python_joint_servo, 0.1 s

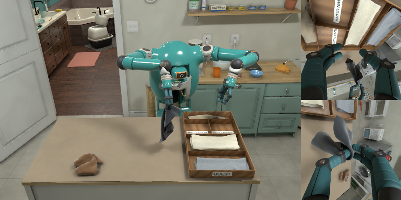R joints 106 57 -74 91 68 -75 63, 652 -155 1102, 63 -2 -77, 77 -2 63, 1, tips 0 -8 143, 12 10 145, -12 11 145. L joints 82 75 -54 103 -82 69 51, 540 199 1042, 31 -40 -86, 95 13 28, 39, tips 0 29 146, 12 -28 147, -12 -28 147. Torso joints 465. Base. Camera 1960 -367 1878, -87 7 -48, 10 99 -3
right.servo_j([1.847, 0.989, -1.284, 1.585, 1.188, -1.309, 1.094])
right.gripper.move(0.001)
right.move_thumb(0.000, -0.008, 0.143)
right.move_index(0.012, 0.010, 0.145)
right.move_middle(-0.012, 0.011, 0.145)
left.servo_j([1.436, 1.306, -0.941, 1.797, -1.433, 1.196, 0.897])
left.gripper.move(0.039)
left.move_thumb(0.000, 0.029, 0.146)
left.move_index(0.012, -0.028, 0.147)
left.move_middle(-0.012, -0.028, 0.147)
torso.move(0.465)
base.move(0.000, 0.000, 0.000)

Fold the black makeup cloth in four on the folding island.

right.servo_j([1.904, 0.961, -1.254, 1.583, 1.256, -1.393, 1.094])
right.gripper.move(0.000)
right.move_thumb(0.000, 0.008, 0.134)
right.move_index(0.012, -0.005, 0.139)
right.move_middle(-0.012, -0.005, 0.138)
left.servo_j([1.437, 1.308, -0.940, 1.798, -1.433, 1.196, 0.898])
left.move_index(0.012, -0.028, 0.146)
left.move_middle(-0.012, -0.028, 0.146)
